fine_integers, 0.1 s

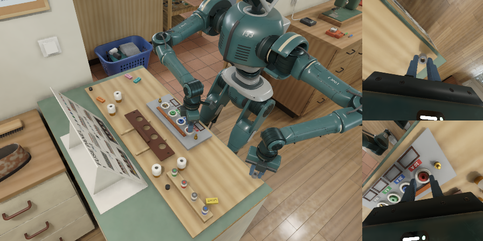R 410 92 63, 0 0 -100, 45 89 0, 34. L 340 421 51, 0 0 -100, -51 86 0, 22. Base. Camera 910 639 873, -44 -53 -73, -80 59 5
40954,9150,6283,7272,30519,-12,3351,33992,42104,5109,8220,-30313,30,2246,0,0,0

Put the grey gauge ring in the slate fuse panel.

42813,5558,7783,9151,30116,93,5851,34548,38677,8109,8215,-30312,15,864,-11,8,2
